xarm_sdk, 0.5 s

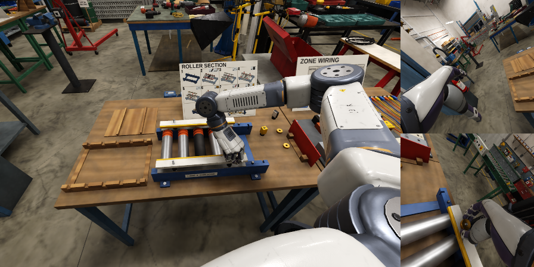R 411 -312 135, 0 0 -100, -94 -34 0, 25, tips 14 28 124, 24 67 125, 7 68 125, -10 41 65, -21 39 59. L 441 396 484, 42 0 -91, -91 0 -42, 96, tips 15 12 123, 21 -106 124, 4 -106 125, -13 -107 122, -28 -104 102. Base. Camera 122 -36 660, 61 -31 -72, -45 -89 0
right.set_servo_cartesian([411.3, -311.9, 135.1, 179.8, -0.1, -70.3])
right.set_gripper_position(220)
right.move_thumb(14.4, 27.9, 124.3)
right.move_index(23.5, 67.3, 125.2)
right.move_middle(6.6, 68.3, 125.3)
right.move_ring(-10.3, 40.6, 65.2)
right.move_little(-21.0, 39.4, 59.1)
left.set_servo_cartesian([441.0, 395.8, 484.3, -155.0, -0.1, -90.1])
left.set_gripper_position(850)
left.move_thumb(15.0, 12.0, 123.1)
left.move_index(21.1, -105.7, 124.2)
left.move_middle(4.0, -106.2, 125.3)
left.move_ring(-12.6, -106.9, 121.5)
left.move_little(-28.2, -104.4, 102.2)
base.move(0.0, 0.0, 0.0)

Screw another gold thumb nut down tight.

right.set_servo_cartesian([412.1, -311.7, 134.6, 180.1, 0.1, -116.4])
right.set_gripper_position(75)
right.move_thumb(15.8, 40.4, 120.8)
right.move_index(22.5, 58.5, 123.1)
right.move_middle(5.6, 61.3, 123.3)
right.move_ring(-10.2, 40.5, 59.4)
right.move_little(-20.1, 40.4, 55.0)
left.set_servo_cartesian([441.0, 395.3, 484.3, -155.0, 0.0, -90.1])
